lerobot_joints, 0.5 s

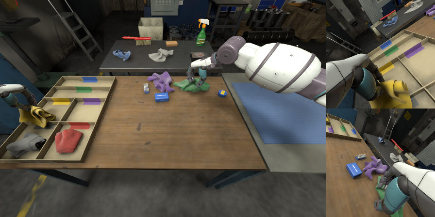R joints 96 53 -73 102 70 -57 15, 777 -184 957, 0 1 -100, 82 57 1, 38, tips 21 29 153, 30 87 155, 5 87 154. L joints 89 94 -77 96 88 -39 4, 619 686 925, -1 0 -100, -100 0 1, 5, tips 14 -46 152, 29 -70 154, 5 -74 155. Torso joints 453. Base. Head 0 50. Camera 206 0 1405, 64 0 -77, 0 -100 0
{"right_j1.pos": 96.0, "right_j2.pos": 52.7, "right_j3.pos": -73.0, "right_j4.pos": 102.4, "right_j5.pos": 69.8, "right_j6.pos": -57.1, "right_j7.pos": 15.3, "right_grip.pos": 32, "right_thumb_x.pos": 20.9, "right_thumb_y.pos": 29.1, "right_thumb_z.pos": 153.0, "right_index_x.pos": 30.0, "right_index_y.pos": 87.1, "right_index_z.pos": 154.6, "right_middle_x.pos": 5.4, "right_middle_y.pos": 87.3, "right_middle_z.pos": 154.4, "left_j1.pos": 88.7, "left_j2.pos": 93.5, "left_j3.pos": -77.5, "left_j4.pos": 96.0, "left_j5.pos": 87.7, "left_j6.pos": -38.9, "left_j7.pos": 3.7, "left_grip.pos": 5, "left_thumb_x.pos": 13.8, "left_thumb_y.pos": -46.0, "left_thumb_z.pos": 151.7, "left_index_x.pos": 29.5, "left_index_y.pos": -69.8, "left_index_z.pos": 153.6, "left_middle_x.pos": 5.3, "left_middle_y.pos": -73.8, "left_middle_z.pos": 155.3, "t1.pos": 453.4, "forward.pos": 0.0, "left.pos": 0.0, "turn_left.pos": 0.0, "pan.pos": 0.1, "tilt.pos": 50.4}

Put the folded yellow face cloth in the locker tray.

{"right_j1.pos": 96.0, "right_j2.pos": 52.7, "right_j3.pos": -72.9, "right_j4.pos": 102.4, "right_j5.pos": 69.8, "right_j6.pos": -57.1, "right_j7.pos": 15.3, "right_grip.pos": 32, "right_thumb_x.pos": 21.1, "right_thumb_y.pos": 29.4, "right_thumb_z.pos": 153.1, "right_index_x.pos": 30.0, "right_index_y.pos": 87.0, "right_index_z.pos": 154.5, "right_middle_x.pos": 5.5, "right_middle_y.pos": 87.4, "right_middle_z.pos": 154.4, "left_j1.pos": 87.6, "left_j2.pos": 89.6, "left_j3.pos": -77.4, "left_j4.pos": 92.1, "left_j5.pos": 86.5, "left_j6.pos": -37.9, "left_j7.pos": 4.1, "left_grip.pos": 0, "left_thumb_x.pos": 23.8, "left_thumb_y.pos": -71.8, "left_thumb_z.pos": 142.1, "left_index_x.pos": 29.0, "left_index_y.pos": -54.0, "left_index_z.pos": 147.0, "left_middle_x.pos": 6.1, "left_middle_y.pos": -61.8, "left_middle_z.pos": 150.1, "t1.pos": 453.4, "forward.pos": 0.0, "left.pos": 0.0, "turn_left.pos": 0.0, "pan.pos": -0.1, "tilt.pos": 50.3}
